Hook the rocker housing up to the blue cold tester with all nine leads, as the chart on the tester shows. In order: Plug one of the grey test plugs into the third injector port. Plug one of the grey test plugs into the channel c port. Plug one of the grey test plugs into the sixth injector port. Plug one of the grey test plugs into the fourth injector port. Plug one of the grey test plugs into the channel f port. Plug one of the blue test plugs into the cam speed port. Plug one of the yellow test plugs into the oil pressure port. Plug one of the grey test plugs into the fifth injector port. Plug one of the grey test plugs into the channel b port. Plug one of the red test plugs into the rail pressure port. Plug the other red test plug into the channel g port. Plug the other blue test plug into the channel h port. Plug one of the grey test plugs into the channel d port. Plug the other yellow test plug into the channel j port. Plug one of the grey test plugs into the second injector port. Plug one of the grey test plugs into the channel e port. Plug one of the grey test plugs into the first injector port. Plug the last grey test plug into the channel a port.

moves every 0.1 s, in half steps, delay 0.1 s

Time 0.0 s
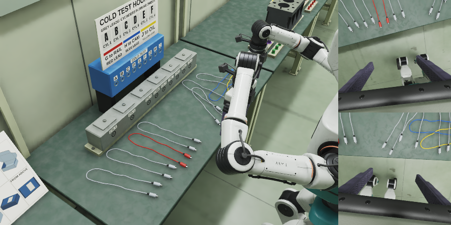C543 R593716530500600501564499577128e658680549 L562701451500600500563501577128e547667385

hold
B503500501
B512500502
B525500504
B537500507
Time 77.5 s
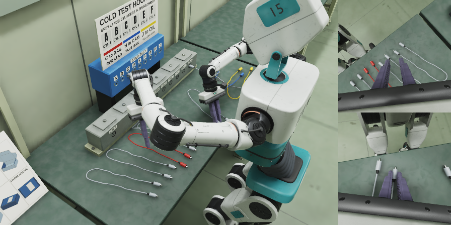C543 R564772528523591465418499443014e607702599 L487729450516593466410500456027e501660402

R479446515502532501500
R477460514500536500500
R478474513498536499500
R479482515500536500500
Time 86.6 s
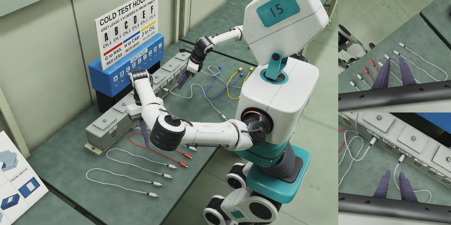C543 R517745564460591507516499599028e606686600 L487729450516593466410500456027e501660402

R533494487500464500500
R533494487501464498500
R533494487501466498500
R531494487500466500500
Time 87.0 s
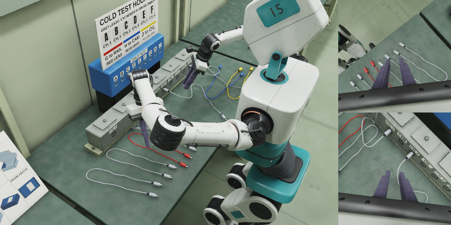C543 R524743561459591497489498599028e614687603 L487729450516593466410500456027e501660402

R533496487498464499504
R533498487498464499500e532498506
R531502487500464500500
R529508486500464500500
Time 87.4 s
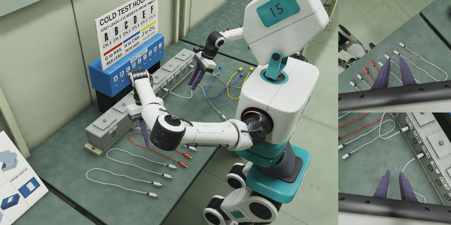C543 R531742558461591485462499593028e622688604 L487729450516593466410500456027e501660402

R527514487498466499505
R527514487497466501500
R528512490497464501497
R528512490498464499500
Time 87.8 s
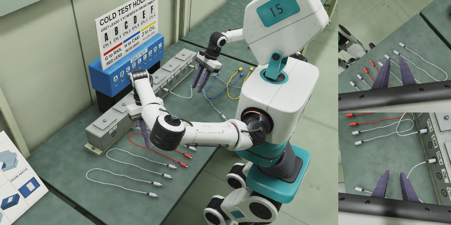C543 R538745555467591473436500577033e628690605 L487729450516593466410500456027e501660402

R528514490498464499500
R530514490497464501507
R530514490497466501515
R530514490500466500500
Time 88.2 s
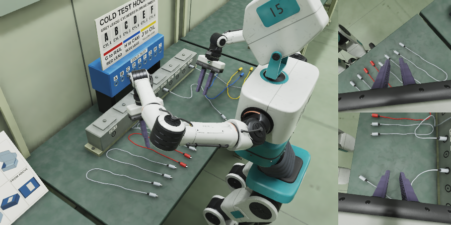C543 R544748553474590465420500560030e630692605 L487729450516593466410500456027e501660402

R530516490500464500492e503504499
R530516490498464499500e500502500
R530516490497466501486
R530514490497466501500
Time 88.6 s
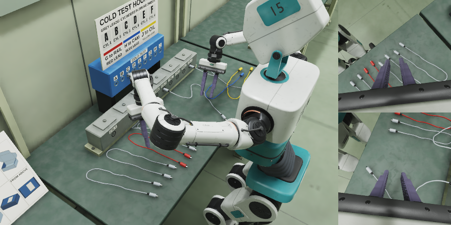C543 R551752550485590458407501536030e631693605 L487730450516593466410500456027e501660402

R530512490500464500500
R530514490500464500500
R529514492498464499500
R531512493498466499500
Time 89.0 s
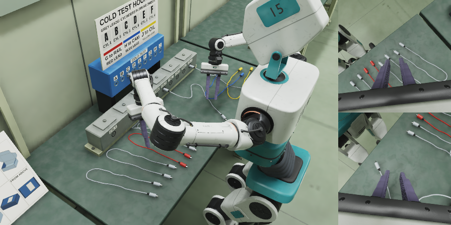C543 R557754548496589455400500509031e630696605 L487729450516593466410500456027e501660402

R531512493497466501500
R531514493499464502500
R531514493500464500500
R531512493498464499500e487500499
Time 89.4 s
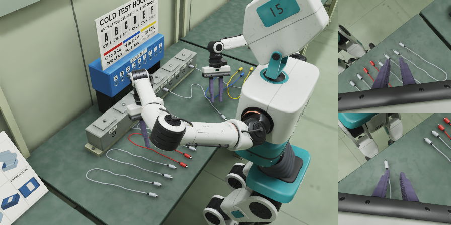C543 R564757547508589455402499482031e629698605 L487729450516593466410500456027e501660402

R528512494498466499500
R521510496500474500500
R514508497500484500500
R507504499500492500500
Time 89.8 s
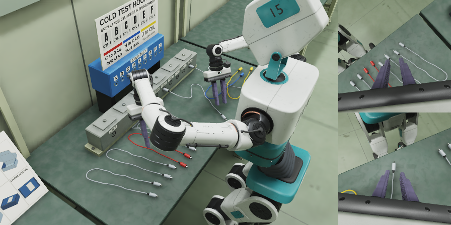C543 R570760545518588457408499460031e626698604 L487729450516593466410500456027e501660402

hold
hold
R502512494500500500491
R505524487500498500500
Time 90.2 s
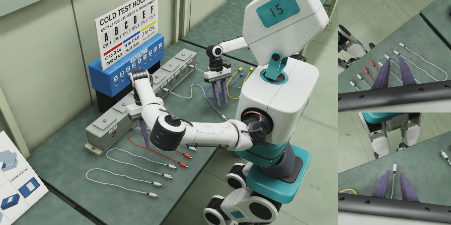C543 R570760545519588457409499458031e626699604 L487729450516593466410500456027e501660402

R509534482500496500500
R510542480
R509546478500498500500
R508542480
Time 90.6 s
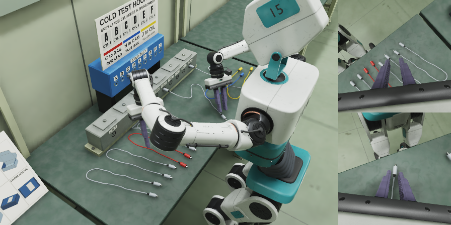C543 R572768541520588457410499456022e625702604 L487729450516593466410500456027e501660402

R507532483
R505522487
R502512494
hold
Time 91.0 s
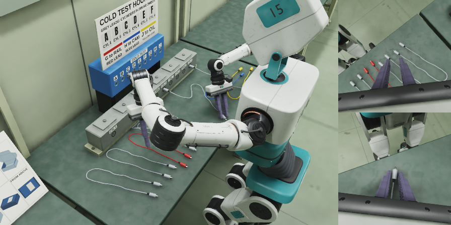C543 R574775538520588458410499456022e625706603 L487729450516593466410500456027e501660402

R500500500
hold
R500500500500500500478
hold
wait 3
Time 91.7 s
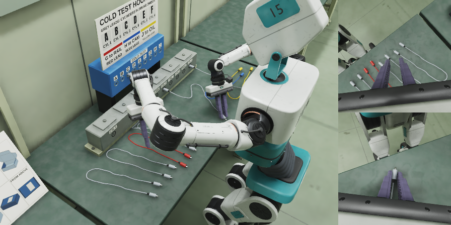C543 R574775537520588457410499456014e625706603 L487729450516593466410500456027e501660402

hold
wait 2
R496476505500504500500
R491450507500510500500e507472505
R481436503502520501500
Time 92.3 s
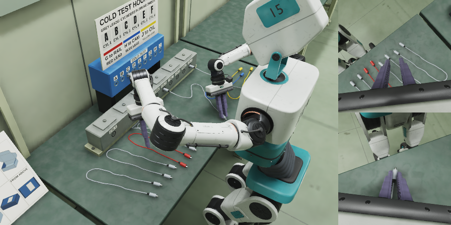C543 R573771538519588457409499458014e626703604 L487729450516593466410500456027e501660402

R468432498502528501500
R461442495500534500500
R457454494498536499500
R457462494500536500500
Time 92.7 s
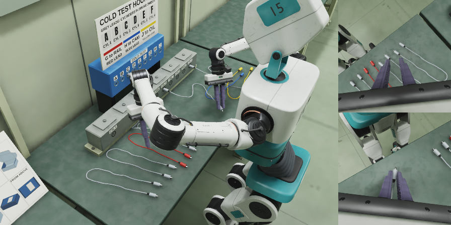C543 R567759538510589455403499476014e626699604 L487729450516593466410500456027e501660402

R455464493500536500500
R455462493499536502500
R455462493499536502500e491478501
R456462491499536502500
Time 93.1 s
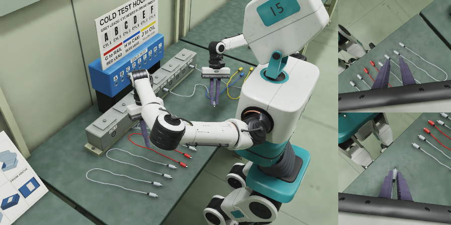C543 R557751537498589454400499504014e624696604 L487729450516593466410500456027e501660402

R458464492500536500500
R459464494500536500500
R460464497498536499500
R458462496500536500500
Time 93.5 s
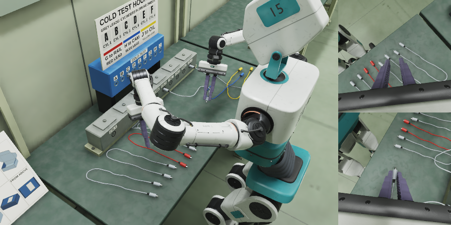C543 R548743535485589457405499531014e621691604 L487729450516593466410500456027e501660402

R458462496499538502500
R460464499499538502500
R460466503500536500500
R462472508500536500500e483470493
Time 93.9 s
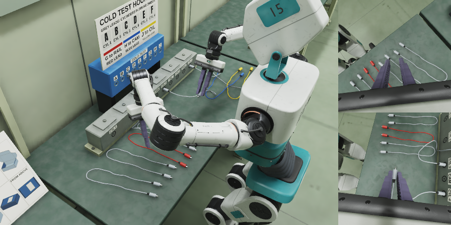C543 R539734535473589462418499557014e617687603 L487729450516593466410500456027e501660402

R466476514500536500500
R469476518500536500500
R469478518500536500500
R469480518500536500500
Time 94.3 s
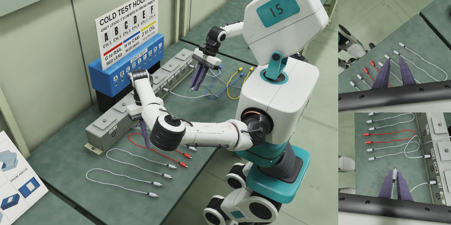C543 R531728538464589471437499577014e614681602 L487729450516593466410500456027e501660402

R471480518500536500500
R470478520502536501500
R469478522502536501500
R468478520500536500500
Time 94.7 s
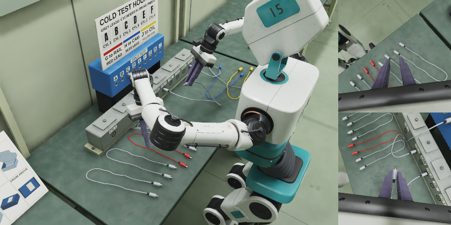C543 R524724542457589483460499592014e610677600 L487729450516593466410500456027e501660402

R469480518500538500500
R468478520500538500500
R470478520500536500500
R472480521501536503500e479472483
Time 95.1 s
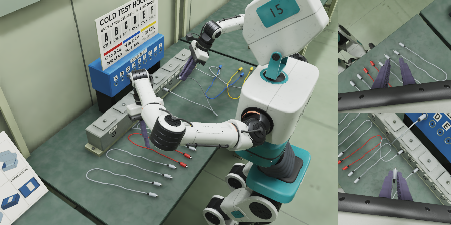C543 R517719546454589495488499599014e605672597 L487729450516593466410500456027e501660402

R473482524502536501500e477472482
R469486528500536500500e475480481
R465496533500536500500e473488481
R463502539499536502500e473492481
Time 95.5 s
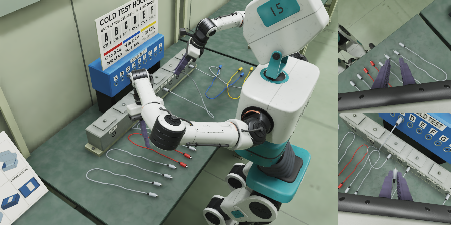C543 R510715553455589510519499598014e598667592 L487729450516593466410500456027e501660402

R463506543500536500500
R460508546502536501500
R455510547502534501500
R446512554501528503500
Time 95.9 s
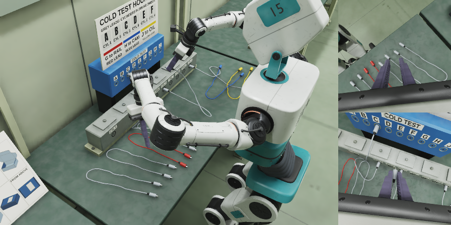C543 R502716562459589520543499590014e593666588 L487729450516593466410500456027e501660402

R437516561499520502500
R430522560500510500500
R429526553e460516466
R444518538
